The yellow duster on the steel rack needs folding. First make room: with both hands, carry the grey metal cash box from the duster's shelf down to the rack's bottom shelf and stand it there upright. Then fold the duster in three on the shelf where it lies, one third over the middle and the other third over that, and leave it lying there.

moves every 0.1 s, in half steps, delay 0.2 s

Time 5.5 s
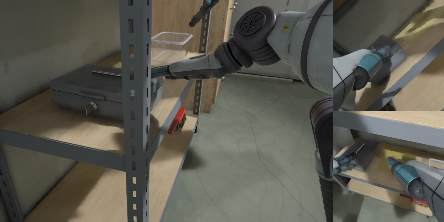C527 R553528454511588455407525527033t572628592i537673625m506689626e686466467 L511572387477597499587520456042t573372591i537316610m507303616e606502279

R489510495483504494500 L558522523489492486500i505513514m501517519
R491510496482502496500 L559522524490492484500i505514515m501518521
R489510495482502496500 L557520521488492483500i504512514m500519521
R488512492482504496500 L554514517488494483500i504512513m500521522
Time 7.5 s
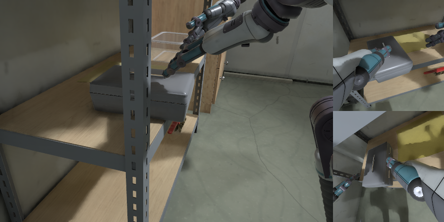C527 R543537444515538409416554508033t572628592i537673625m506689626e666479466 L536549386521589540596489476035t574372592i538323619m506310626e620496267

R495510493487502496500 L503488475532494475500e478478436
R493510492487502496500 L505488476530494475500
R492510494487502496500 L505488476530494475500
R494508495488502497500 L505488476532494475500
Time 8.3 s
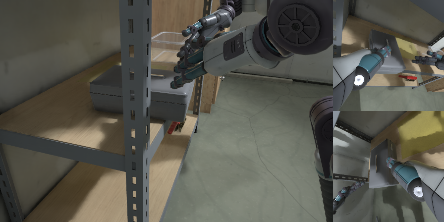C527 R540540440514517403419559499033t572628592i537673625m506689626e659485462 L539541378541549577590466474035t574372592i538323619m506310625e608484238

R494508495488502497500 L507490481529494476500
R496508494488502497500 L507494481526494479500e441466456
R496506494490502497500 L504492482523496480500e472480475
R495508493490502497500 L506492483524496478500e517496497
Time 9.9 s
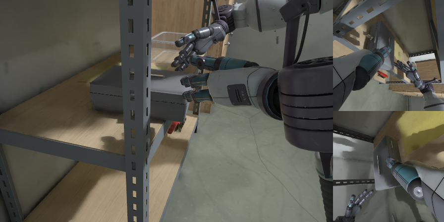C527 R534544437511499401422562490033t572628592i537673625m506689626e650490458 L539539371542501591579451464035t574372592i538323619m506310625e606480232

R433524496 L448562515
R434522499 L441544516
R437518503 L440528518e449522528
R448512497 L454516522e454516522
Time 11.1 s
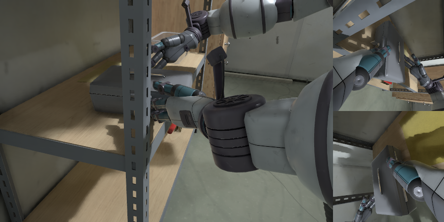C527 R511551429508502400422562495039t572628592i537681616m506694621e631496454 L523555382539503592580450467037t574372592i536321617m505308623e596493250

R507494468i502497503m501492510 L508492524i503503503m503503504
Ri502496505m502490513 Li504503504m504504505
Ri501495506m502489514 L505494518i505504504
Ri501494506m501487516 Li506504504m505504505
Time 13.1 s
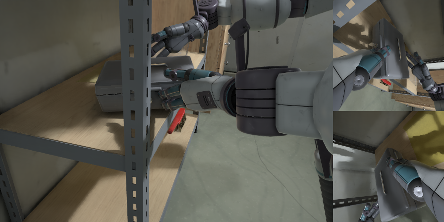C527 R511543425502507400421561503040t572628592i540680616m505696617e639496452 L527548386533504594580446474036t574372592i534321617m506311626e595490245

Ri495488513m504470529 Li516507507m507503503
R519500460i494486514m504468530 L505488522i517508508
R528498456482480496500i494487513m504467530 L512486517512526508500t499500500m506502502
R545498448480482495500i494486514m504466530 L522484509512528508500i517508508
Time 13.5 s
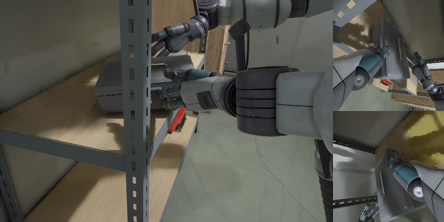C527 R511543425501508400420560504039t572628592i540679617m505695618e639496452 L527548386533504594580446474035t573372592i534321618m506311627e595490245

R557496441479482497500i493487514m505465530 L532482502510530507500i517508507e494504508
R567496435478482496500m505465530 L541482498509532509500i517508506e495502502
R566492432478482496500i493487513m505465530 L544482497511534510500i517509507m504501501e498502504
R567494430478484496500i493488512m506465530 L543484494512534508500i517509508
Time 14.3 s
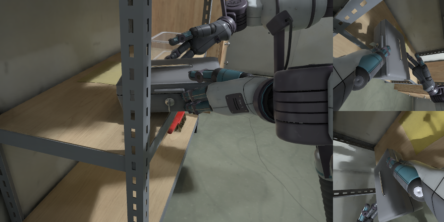C527 R531541416492505401421561510036t572628592i539676621m505692622e664492442 L543545374541506591577445469036t572372592i537321617m508311626e601481232

R567494417477482498500m507463530 L544488481514538507500
R567496417476484499500i492490509 L547488481514538507500
R565494416474484499500 L547486481515538505500i517511510m501501501
R562496417474484499500i492491509e523496462 L547488481517538506500
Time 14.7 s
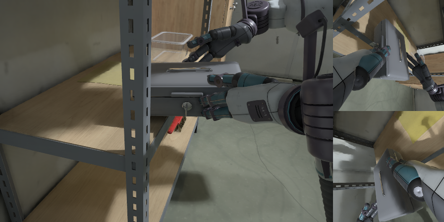C527 R541540409487505401422561513036t572628592i538676621m505692623e674489436 L550544366547506588575444464035t572372592i537322618m508311626e604476227

R561494416475482501500m508463529 L543490481517538506500i517511510
R557494414477482502500i492491509 L543492481517538506500i517511509m500500501
R554494415477484502500i492491509 L542492482518538504500i517511509
R554494415477484502500m509463529 L544492481518540504500m499500500
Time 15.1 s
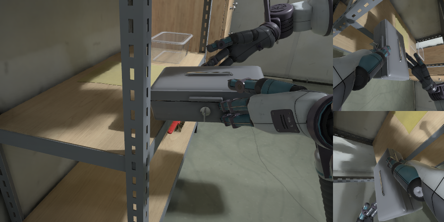C527 R552540401481503402423562517036t572628592i538676621m505692623e686484425 L558544356554506584572444458035t572372592i538322619m508311626e608471222

R552494416476482504500i492492508 L542492482516538503500m500499499e469510505
R541494424476480504500 L536492491516536503500m500499499e465514508
R528492433476480504500i492492508 L529492500517534502500m500501500
R515492445478478505500m510464529 L521492512m499504503
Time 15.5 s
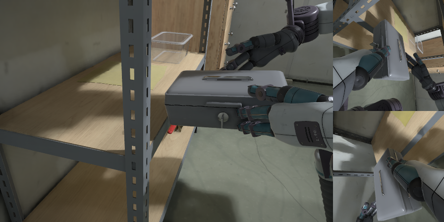C527 R563541392475502403425562521036t572628592i538676620m505692623e698476413 L566544347560506579568445452036t572372592i538323619m507309625e609464216

Lm499503502
Ri492492507 Lm499501500
Rm511463529 Li515510509m500502501
Ri492492508 Li514510509m500502502
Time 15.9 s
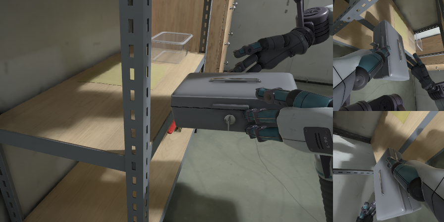C527 R565541391473502404425563522036t572628592i538677620m505692623e700475411 L567544345562506578568445451035t572372592i539323619m506311626e609463215

R500498458m511463529 L513498528
R500506458 L513508528m500500501
R500518458i492492508m512463529 L514520527i513510508m500501502
R498530457 L514532527517528502500
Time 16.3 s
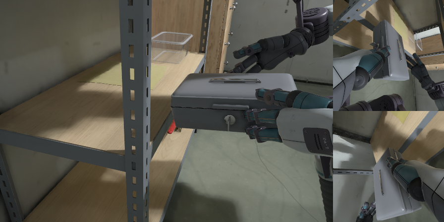C527 R566542391473502404425563522036t572628592i538677619m505692623e699475411 L567545345562506578568445451034t572372592i539323620m506312626e609463215

R501538456 L514540527
R501538456i492493508 L513540528i512509508m501500500
R499528455 L513530528i512510509
R498518457e459532540 L513518528
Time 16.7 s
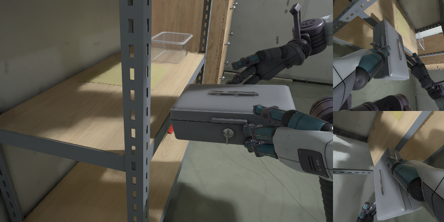C527 R566551390474502404425563522036t572628592i538677620m506692623e696478410 L567554344562505578567445450034t572372592i539323619m506312627e612469221

R498506457i492493507e465526545 L513504528
R500498458e467524537 Li511510510
Re467524526 L512492530m501500501
Rm511463529
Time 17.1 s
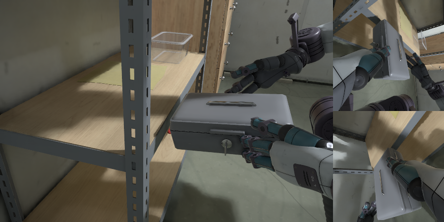C527 R566554390474502404425563521036t572628592i538677620m506692623e695479412 L567558344562505578567445450035t572372592i539322619m506311626e612471223

Li511510510m501500500
R500494458i492493506 L512492530517526502500m501499499
R502500459e468530529 L513498528i511509509e470540530
R503508457e469538532 L515506529i512509508e477550533
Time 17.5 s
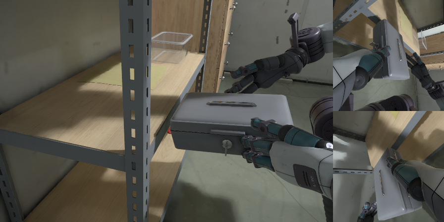C527 R566554390474502404425563522036t572628592i538677620m507692622e695479412 L567558344562505578567445450035t572372592i538323620m506311626e612471223

R503518457480476504500i492493507e469546532 L515516529e481560535
R501526456i492494507e467554531 L513524528515526501500m500499499e481568535
R501534456e466562530 L511534528i513509507e478576536
R500542458e462568528 L511542528m500499498e477580538
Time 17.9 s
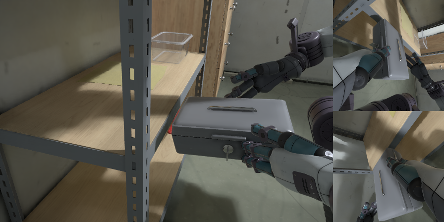C527 R567558390474502404426563522036t572628592i537677619m508692622e695481413 L568562344562505578567445450035t572372592i537323620m506310625e614475225

R500546458m509463530e460568527 L510546529m500500499e476582540
R499542460e460568527 L510542529i513511510m500499499e471578537
R499536462e462566528 L510536529m500502502e468574534
R498534459m508463530e463564526 L508534529m500503503e466572530
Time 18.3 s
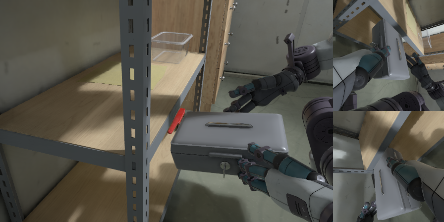C527 R567569390474502404426564522037t572628592i537677620m507692622e694489414 L569573344562504578567445450037t572372592i537321617m506308623e617484228

R498536459i493493507e463564526 L511534528i513512511m500504504e466572530
R499534460e463564526 L510532529i513512511e465572527
R499534462e463564526 L510534529i513512512e465572527
R497532461e464564525 L510532529i513511511e463572526
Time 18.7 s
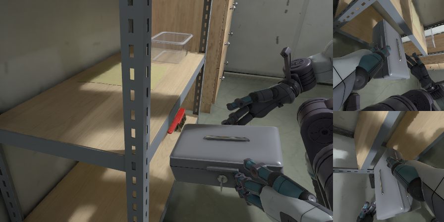C527 R567579390474502403426564522037t572628592i537677619m507692622e693499415 L569583344562504578567445450036t572372592i537322618m506310625e619496231

R497534461i494493507e461566526 L511536528m501502503e462572528
R499534460e464564525 L510534529i513512511m501502503e461572526
R499536460m508463530e463566526 L510538529e460574527
R499534460e464566525 L510534529i514512511m501502502e461574526
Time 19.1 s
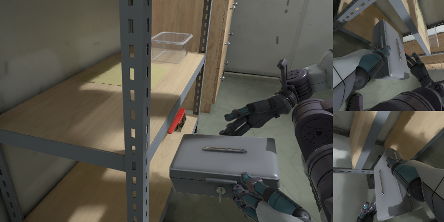C527 R567587390474502403426564521037t572628592i537677620m507692622e692505415 L568591344562504578567445450035t572372592i537323619m506310626e620502232

R498536459e461566526 L510536529e461574526
R498534459i495494506m507463530e463566526 L509532531e459572525
R498536459e463566526 L509534531i514511510e459574525
R499536460i495494507e463566526 L510536529m501501500e459574525
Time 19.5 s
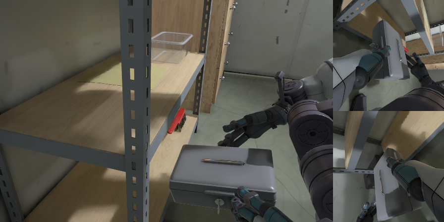C527 R567596390474502404426564522037t572628592i537677619m507692622e692513415 L569600344562504578567445450034t572372592i537323620m506311627e621511233

R499536460e463566526 L510536529i514510509m501500500e459574525
R499534460e463566526 L508534529e458572522
R498532459e463566526 L508534529e459572520
R498532459e465566527 L508534529e459574520
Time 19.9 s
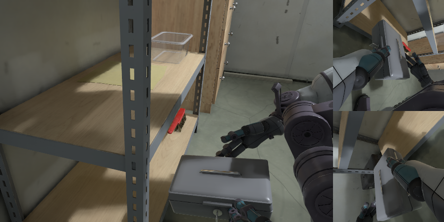C527 R567607390474502404426564522037t572628592i537678619m507692622e691523416 L568610344562504578567445450034t572372592i537323620m507311626e621522235

R497534461i496494506e465568527 L509536531i514510508e461574521
R499534462e465568527 L509534531e459574520
R497532461m507463530e465566527 L508532530m500500499e459574520
R498528459479476507500i496493507e466566530 L507530528e460572518
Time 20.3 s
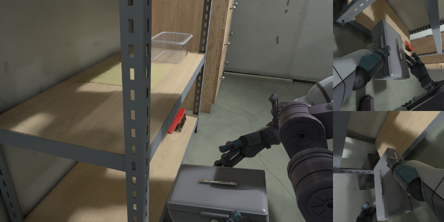C527 R566616390474502404426564522037t572628592i537678619m507692622e690531416 L568619344562504578567445450035t572372592i537323620m507311626e622530236

R498524459m506463530e469564532 L508526529i515510509e462570515
R499516462e472556531 L508518529e461564512
R499506462e470546530 L509506531516526503500m500499500e460552514
L508498530e459542516
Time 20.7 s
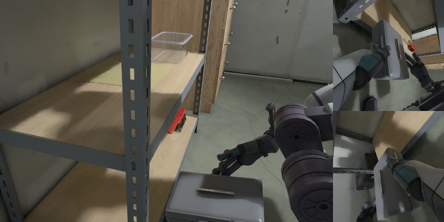C527 R566622390474502403426564521037t572628592i537677619m507692622e690538417 L568626344562504578567445450035t572372592i538322618m506310625e623538237

R499492460 Li514511510m500501502e459536516
Ri497493507
L511492528i514511511
Li514512511
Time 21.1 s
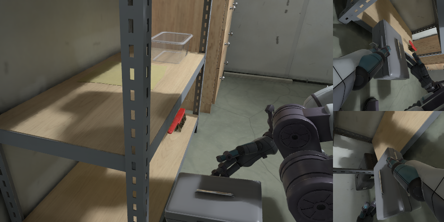C527 R566623390474502403426563521037t572628592i537677619m507692622e690539417 L568626344562505578567446450036t572372592i538322618m506310625e623539237

R499494460i497493508 L510492529m500502502
R493498463480476508500 L503498535516526503500i514510508
R485502471481474511500 L496504540515526505500i514510508
R472508480482474514500i497493508m505463530 L486512551516524508500
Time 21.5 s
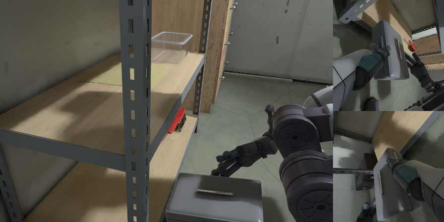C527 R566623390474502404426563522037t572628592i537677619m507692622e690539417 L567626344562505578567446450034t572372592i538324621m506311627e623539237

R461510488482472514500 L478516560516524508500i514510509m500500501
R453510497483472512500 L471514570516522508500m501500500
R450506502481472511500 L466508575516522508500
R449504504482474509500i498493508 L464504578514522507500i513511510m500499499
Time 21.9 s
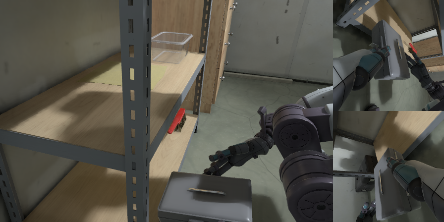C527 R560626395476503403423560521037t572628592i537678619m506692622e685544419 L562631349561506579570449450035t572372592i538322619m506310626e622544242

R449502504482474509500 L462502579514522507500m501500500
R448502506485472508500i498493507 L463502582514522509500m500501501
R446502505484472510500i498492508 L465504581512522508500m500501501
R447502503484472510500 L463502582512522508500
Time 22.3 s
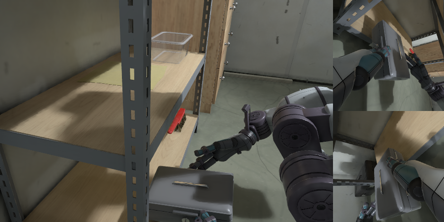C527 R549629404477503403421558521037t572628592i537678619m506692622e676551425 L553633359558507581573451453035t572372592i538323619m506310626e617551249

R449502504 L464502580512522508500
R449502504483472507500 L463502582514522509500
R449504504485472508500 L463502582512522508500m500500499
R450504502485472508500 L464502580512522508500
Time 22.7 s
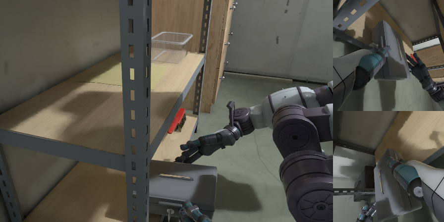C527 R538631413478504402419555520037t572628592i537677619m506692622e666556432 L543636369554509583576453455035t572372592i538323619m506310626e613557257

R452504499486472506500 L464502578512522508500
R453502497 L463500576m500500501
R455502496484472506500 L463498576511524505500m500500501
R456502494 L464496574510524507500
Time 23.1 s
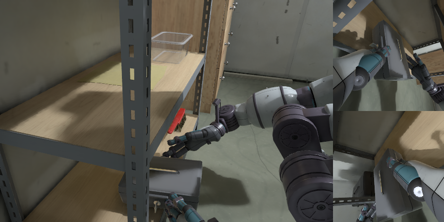C527 R527633422480505402418554519037t572628592i537677619m506692622e655561438 L534638378551510585579455458035t572372592i538323619m506310625e608563265

R456502494484474506500 L464496574510524507500
R456502494486474506500 L464498574510524507500
R456502494 L464498574510524507500
R454502493 L464498574510524507500
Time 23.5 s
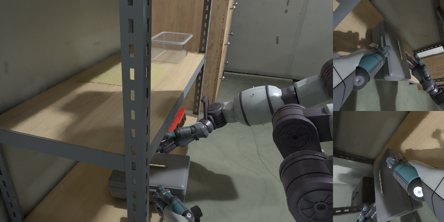C527 R518634430480505402417553519037t572628592i537677619m506692622e645564443 L525640387549511587580456460035t572372592i538323619m506310626e602567272

R457502493485472504500 L464496574510524507500
R460504492487472505500i499492508 L468498571e410524548
R463506489 L471498568510526507500e404518538
R475510479m505463530 L480502559510526507500e406514528
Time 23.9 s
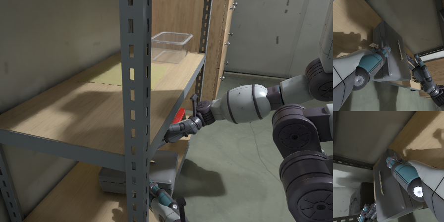C527 R508636437481506402416552519037t572628592i537677619m506692622e634566447 L516642395546512588582457463035t572372592i538323619m506310626e595570280

R486514469 L493506548e416512526
R499518462m504463530 L501510538
R503518457 L505510536
R504514455i498492508 L506506534
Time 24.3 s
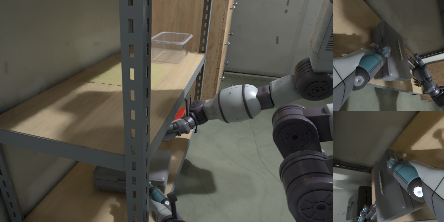C527 R503639441481506402416551519037t572628592i538677619m507692622e626567450 L511645399545512588583457464035t572372592i538323619m506310626e588572282

R504510455m503463530 L509502533509528504500
L509498533i510510509
Ri497491510 Li508509509m500499499
Lm499499498
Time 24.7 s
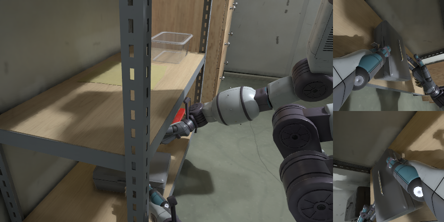C527 R502641441481506402416550520037t572628592i538678618m508692623e624568449 L511647399544513589584459464035t572372592i542323620m507310626e587572284

Rm502463530 Li507509509
R506500456 L507494532i506509509m499499498
R505500462484474501500 L505494527m499500500
R505500471487476500500i497491510m502463529 L504494520i505508508
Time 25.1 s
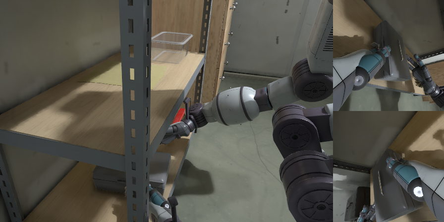C527 R502641441481506402416550520037t572628592i538678619m508692623e624568449 L511647399544513589584459464035t572372592i541323620m507310625e587573284

R503500484i497491510m502464529 L502494510506526501500i504508507
R504498497489480499500m502465527 L498494499i504507507m499501501
R505496507491484500500i497494506m502468524 L498494490i504506505m500501501
R511492514494488499500i499499501m503470521 L500492482504518500500i504504504
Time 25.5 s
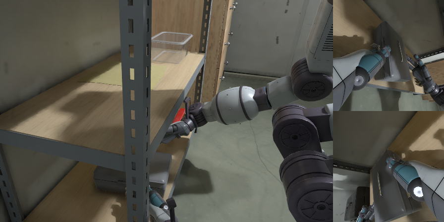C527 R503642443482506402416551519029t572628592i536671627m506683632e622568450 L510647397546513588583459462033t572372592i540327623m506310625e586572283

R522486509497492501500i501504496m504473517 L515488478i504503503
R539480501501498503500i502507493m504483510 L530482475504510502500i503502502
R555476491502504501500i502507492m502495503 L549474477501506503500i503502502
R565470485504506500500m501504498 L561466479500502504500i504499499
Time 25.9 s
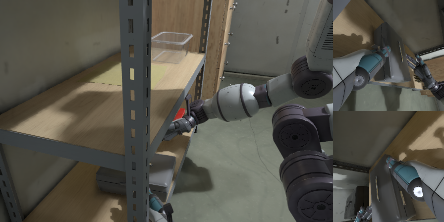C527 R507640446482508402416551519017t572628592i536672625m508657651e627566452 L513646392551512586581459458032t572372592i539328625m506311626e586571278

R575468483504506500500m498522486e597474487 L575462478500500504500i504498498e564476451
R581466484m498525482 L580462477i504498497e567472453
R589464490496498500500m498520484 L587464476i499497496e568468455
R596460495493494501500m499512489 L590462475504502500500i497497496e569466458
